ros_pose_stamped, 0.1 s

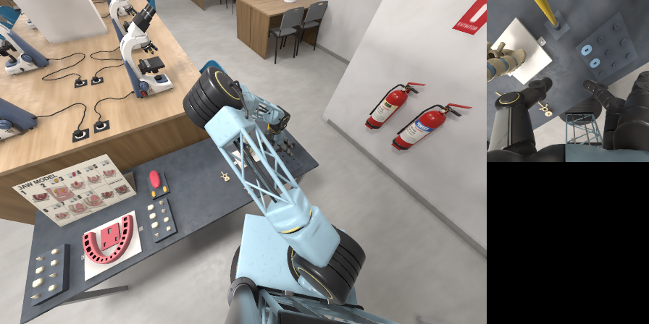R 659 143 180, 7 0 -100, -5 -100 0, 58, tips 0 -42 176, 30 123 158, 0 40 178, -30 125 157. Camera 9 215 998, 54 9 -84, 16 -99 0
pose: {position: {x: 0.6586, y: 0.1426, z: 0.1802}, orientation: {x: 0.999, y: -0.026, z: 0.033, w: 0.001}}
gripper: {position: 0.0579}
thumb: {thumb_x: 0.0000, thumb_y: -0.0416, thumb_z: 0.1757}
index: {index_x: 0.0303, index_y: 0.1233, index_z: 0.1583}
middle: {middle_x: 0.0000, middle_y: 0.0395, middle_z: 0.1783}
ring: {ring_x: -0.0303, ring_y: 0.1248, ring_z: 0.1567}

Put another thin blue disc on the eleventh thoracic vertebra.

pose: {position: {x: 0.6763, y: 0.1142, z: 0.1401}, orientation: {x: 0.995, y: -0.092, z: 0.023, w: 0.001}}
gripper: {position: 0.0580}
thumb: {thumb_x: 0.0000, thumb_y: -0.0420, thumb_z: 0.1758}
index: {index_x: 0.0303, index_y: 0.1261, index_z: 0.1562}
middle: {middle_x: 0.0000, middle_y: 0.0393, middle_z: 0.1782}
ring: {ring_x: -0.0303, ring_y: 0.1248, ring_z: 0.1566}
